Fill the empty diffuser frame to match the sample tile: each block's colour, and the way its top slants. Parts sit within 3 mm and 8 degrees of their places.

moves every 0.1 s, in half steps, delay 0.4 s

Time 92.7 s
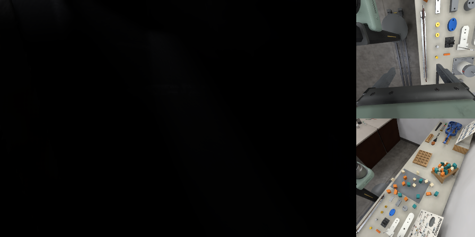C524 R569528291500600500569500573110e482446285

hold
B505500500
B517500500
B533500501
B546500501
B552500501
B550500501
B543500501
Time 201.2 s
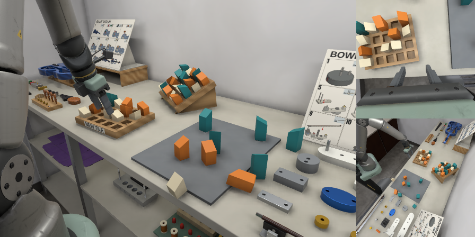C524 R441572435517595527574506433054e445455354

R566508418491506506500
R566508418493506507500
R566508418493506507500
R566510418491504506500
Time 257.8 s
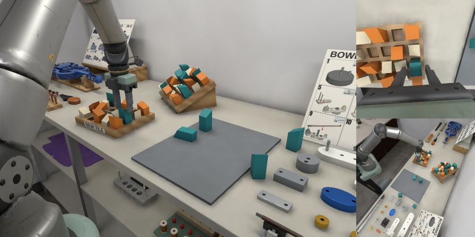C524 R449579459500600500580500440050e452476380

R597490468500472500500
R599494469500472500500
R600496467499472502500
R600496467499472502500
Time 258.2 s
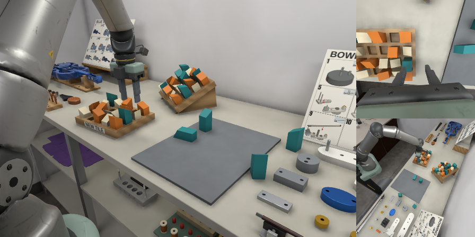C524 R459571456501600500586499449050e457472375

R600498467500474500500
R599500469498474499500
R599500469498472499500
R599500469500472500500e554508477
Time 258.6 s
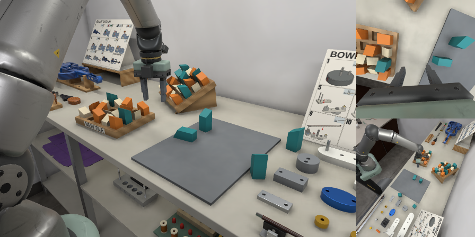C524 R481569449500600500595500468054e468470369

R600502467500472500500
R600504467500472500500
R599504469500472500500
R600504467500474500500
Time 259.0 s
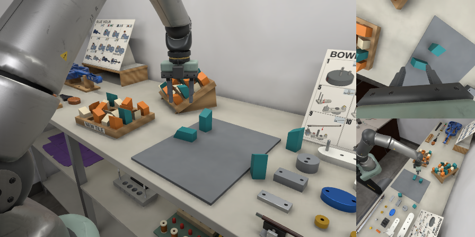C524 R503569442500600500599500489054e478470364

R601506468500474500500
R599506469500472500500
R599506469501472498500
R600508467501472498500
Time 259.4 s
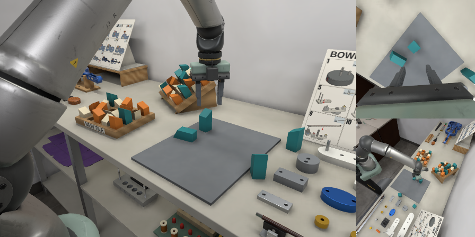C524 R525569434500600500599500511054e490474360

R599510469500472500500
R599514469500472500500
R597516468500474500500
R594518468500474500500
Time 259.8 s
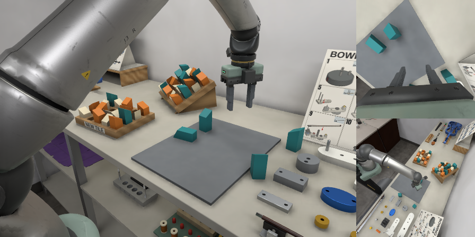C524 R547571427500600500595500531054e501480356

R585520472501476498500
R564522480499482497500
R540518489499488497500
R518512494500494500500
